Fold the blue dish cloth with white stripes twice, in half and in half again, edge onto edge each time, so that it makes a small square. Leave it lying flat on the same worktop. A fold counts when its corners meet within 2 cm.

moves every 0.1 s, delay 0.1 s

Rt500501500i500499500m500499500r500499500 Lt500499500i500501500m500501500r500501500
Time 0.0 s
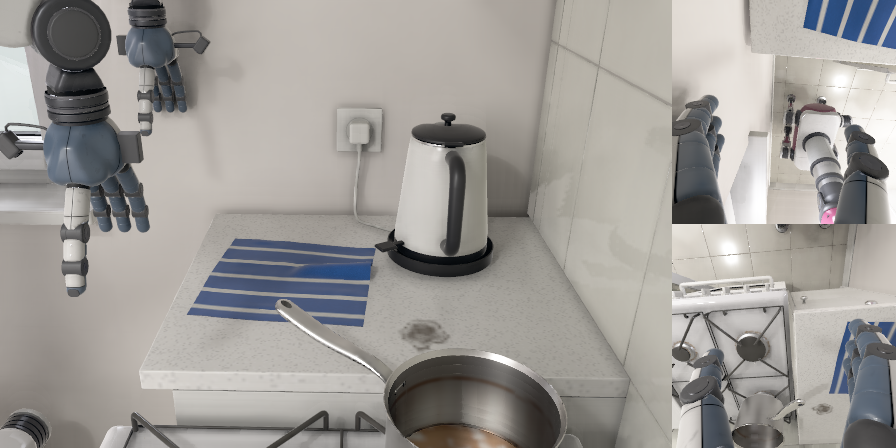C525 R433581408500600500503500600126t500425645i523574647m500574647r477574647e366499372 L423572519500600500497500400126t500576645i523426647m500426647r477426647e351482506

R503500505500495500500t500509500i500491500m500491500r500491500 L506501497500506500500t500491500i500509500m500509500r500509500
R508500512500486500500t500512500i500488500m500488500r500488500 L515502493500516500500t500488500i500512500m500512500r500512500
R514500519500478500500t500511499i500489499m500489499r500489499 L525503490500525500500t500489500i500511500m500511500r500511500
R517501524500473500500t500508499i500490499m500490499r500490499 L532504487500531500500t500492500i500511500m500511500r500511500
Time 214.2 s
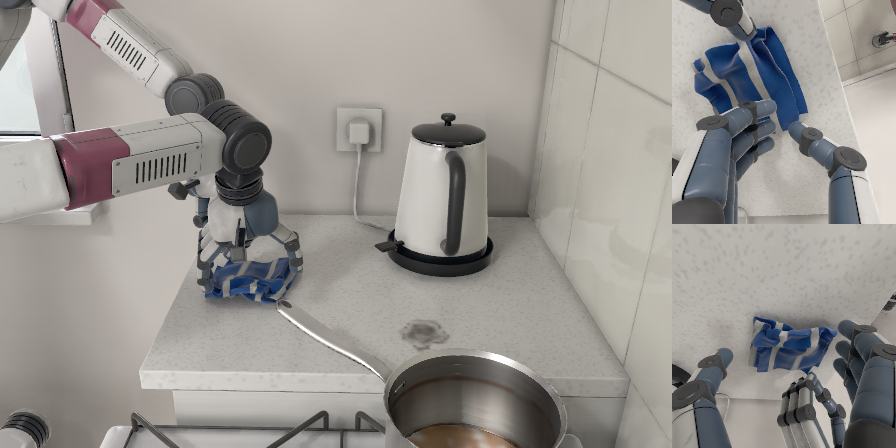C525 R468612453501594533401505489110t500435645i523563647m500563646r477563647e404558385 L455615481516598490416519551009t500512643i523485645m500485646r477485645e381516505

Lt500506502i500499501m500498501r500499501
hold
hold
hold
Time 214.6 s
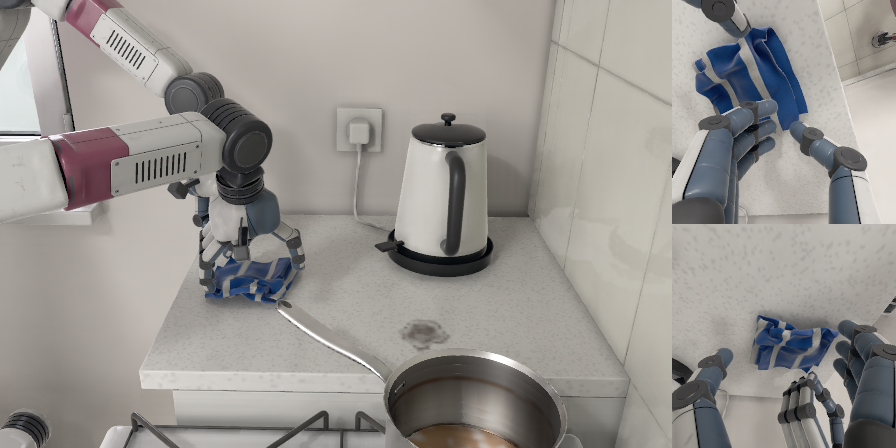C525 R468611453502594534401506487110t500435645i523563647m500563646r477563647e404558385 L455615481516598490416519551014t500516644i523484646m500484646r477484646e381515505

R503500500500498496500t500505500i500495500m500495500r500495500 L499500499
R505501500500494492500t500512500i500488500m500488500r500488500 L499500498
R507500500500491490500i500488500m500488500r500488500 L498499497500499500500
R509500499500490488500t500509500i500488500m500488500r500488500 L498499497
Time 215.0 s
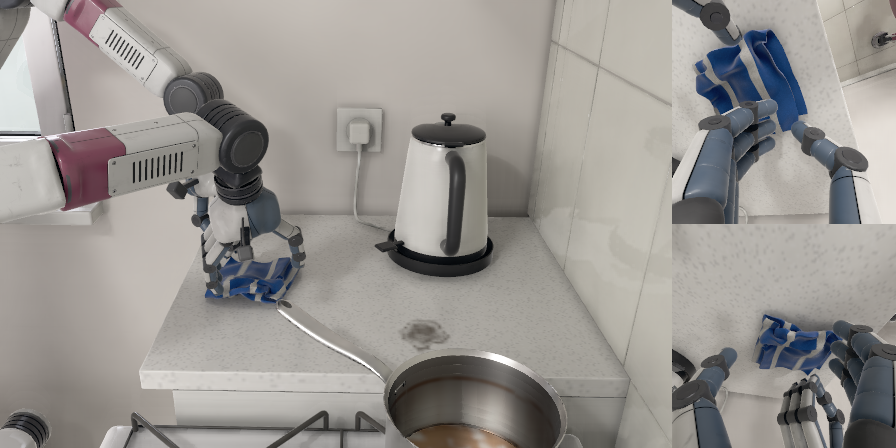C525 R470611453507594534403513482096t500442645i523555647m500555646r477555647e404557384 L455615480516598490416519550015t500517645i523484646m500484646r477484646e381515505

R511501499499489486500t500506500i500488500m500488500r500488500 L498498497500498500500
R511501500498487486500t500505500i500488500m500488500r500488500 L498498496500498499500
R512501500498487487500t500507500i500488500m500488500r500488500 L498498496500498499500
R512501500498487488500t500509500i500488500m500488500r500488500 L499499495
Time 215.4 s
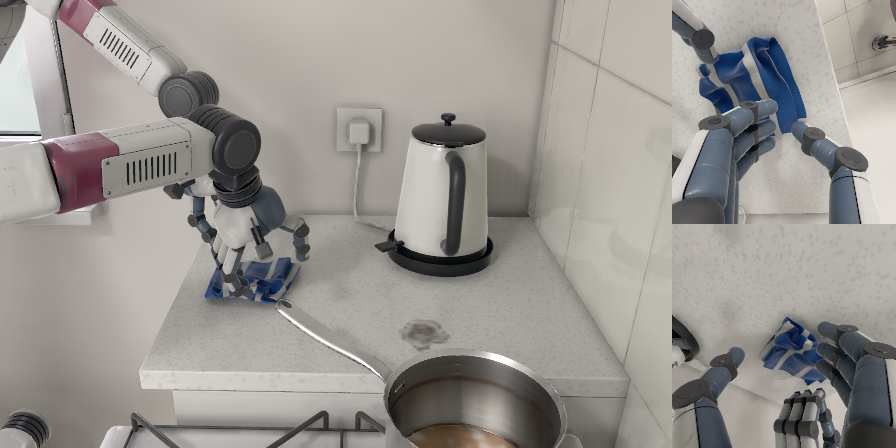C525 R475611453519592534412531465075t500449645i523541647m500541646r477541647e404557381 L454614479517598490415520548016t500517645i523484646m500484646r477484646e380514503

R512501500498487489500t500510500i500488500m500488500r500488500 L499500495499498500500
R511501500498488491500t500510500i500488500m500488500r500488500 L499500495499497499500
R511502501498488494500t500511500i500495500m500495500r500495500 L499500494500497499500
R511502502498488495500t500512500i500495500m500495500r500495500 L499500493500497500500
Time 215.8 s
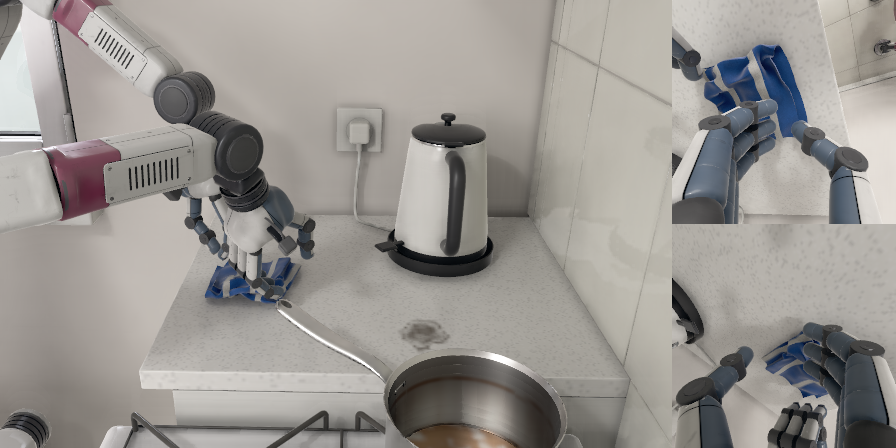C525 R480612453525590536425542448050t500459645i523527647m500527647r477527647e404559381 L454614476518598490413521545016t500517645i523484646m500484646r477484646e379514501

R512503503498488495500t500512500m500497500 L500501492500496500500
R512504504499487495500i500499500m500499500r500499500 L500501491500494500500
R512505504499487495500t500507498i500495499m500495499r500495499 L499500490500494499500
R511505505499488495500t500504500i500499500m500499500r500499500 L499501489500494499500
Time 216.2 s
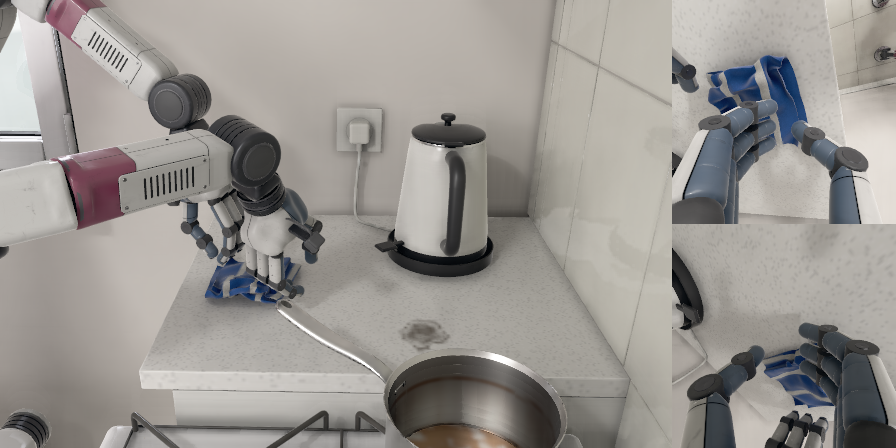C525 R484613454524589538437544436037t500470645i523524647m500524646r477524647e406563385 L453614473519598491411521540016t500517645i523484646m500484646r477484646e378514497

R510505505499490496500t500507498i500497499m500497499r500497499 L499501490499494500500e500501494
R508505505499491496500t500514496i500493498m500494498r500493498 L500501490499494500500e501501497
R506505504499493497500t500502500i500499500m500499500r500499500 L500501492500495499500e501501497
R503506503499495498500t500497501i500503501m500503501r500503501 L499502492500495499500e500502496
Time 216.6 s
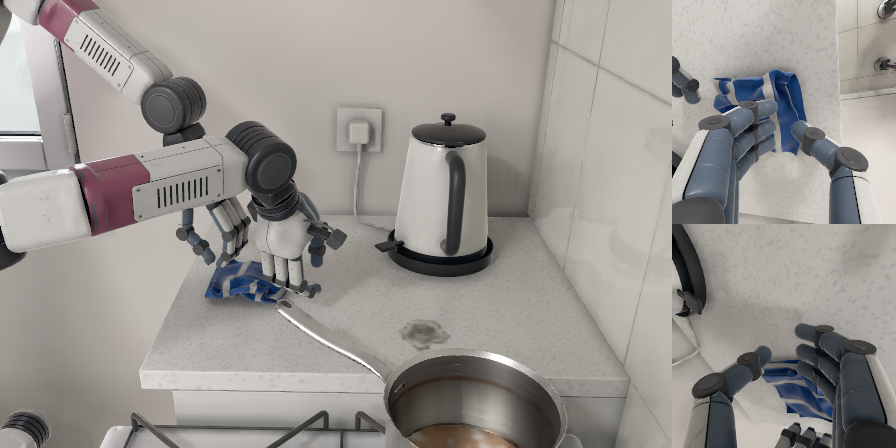C525 R488615456523589540452546426025t500478643i523520646m500520645r477520646e407566391 L453614469520598492408522532016t500517645i523484646m500484646r477484646e377515494

R502506502500497499500 L500501493500496500500e501502497
R500506502500497499500 L500502493500496500500e501502497
R498505501 L500502493500496499500e500501497
R497506501500498500500 L499503494500497499500e501502498
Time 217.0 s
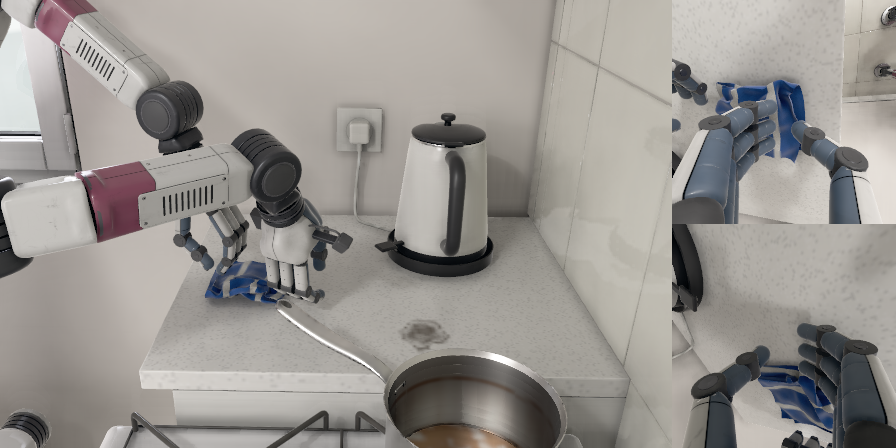C525 R489617457523588541458547423030t500476644i523522646m500523646r477522647e407568393 L453615465522597494406523525016t500517645i523484646m500484646r477484646e377515492

R498507501t500500501 L500503494499497499500e501501499
R499506501500499500500 L500502495499497500500e501501499
R498503500500499500500 L499501497500498500500e501501500
R498503500 L500501498e502501502
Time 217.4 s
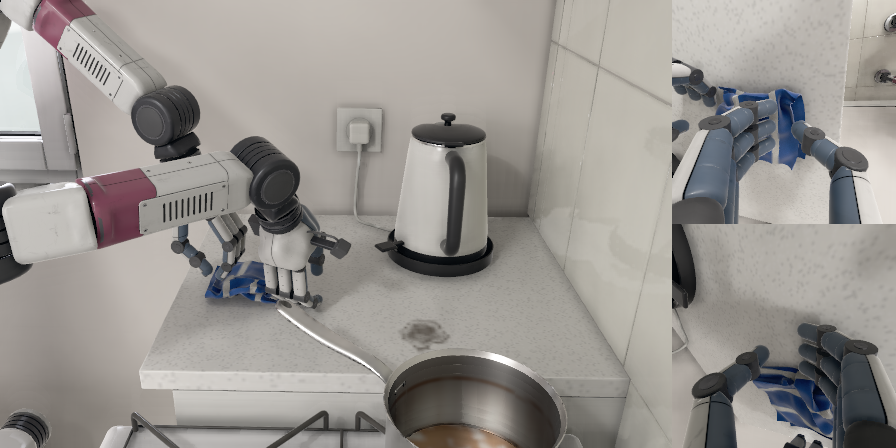C525 R488620458522588542459547422030t500475645i523523646m500523646r477523647e407569392 L453616463523597494405523520016t500517645i523484646m500484646r477484646e377516492

L501501499e501500502
Le501500501
hold
R500501500
